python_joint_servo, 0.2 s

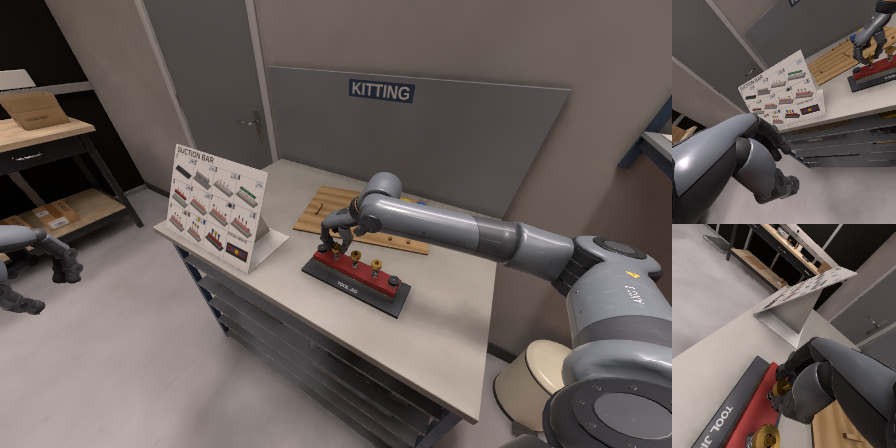R joints 46 68 -48 114 71 -55 13, 590 -165 951, -1 0 -100, 75 66 -1, 18, tips 16 30 123, 25 64 125, 6 64 125, -13 40 63. L joints 75 126 -60 142 105 -51 25, 451 301 1129, 0 0 -100, -96 29 0, 32, tips 17 -22 124, 26 -71 124, 6 -71 124, -13 -40 67. Torso joints 645. Base. Head -17 38. Camera 133 -25 1412, 75 -23 -62, -29 -96 0
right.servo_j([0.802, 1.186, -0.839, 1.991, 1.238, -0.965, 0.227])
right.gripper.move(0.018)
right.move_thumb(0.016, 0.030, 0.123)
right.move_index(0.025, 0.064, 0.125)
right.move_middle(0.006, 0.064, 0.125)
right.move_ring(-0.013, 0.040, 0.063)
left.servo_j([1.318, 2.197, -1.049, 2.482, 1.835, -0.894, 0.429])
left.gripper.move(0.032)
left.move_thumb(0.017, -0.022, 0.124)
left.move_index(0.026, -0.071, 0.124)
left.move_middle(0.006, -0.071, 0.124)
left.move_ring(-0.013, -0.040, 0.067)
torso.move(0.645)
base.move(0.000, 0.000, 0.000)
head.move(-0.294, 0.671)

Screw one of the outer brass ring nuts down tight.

right.servo_j([0.733, 1.109, -0.819, 2.069, 0.840, -1.155, 0.804])
right.gripper.move(0.003)
right.move_thumb(0.020, 0.055, 0.114)
right.move_index(0.024, 0.050, 0.120)
right.move_middle(0.006, 0.050, 0.119)
right.move_ring(-0.013, 0.040, 0.060)
left.servo_j([1.318, 2.198, -1.049, 2.482, 1.837, -0.894, 0.428])
left.move_ring(-0.013, -0.040, 0.066)
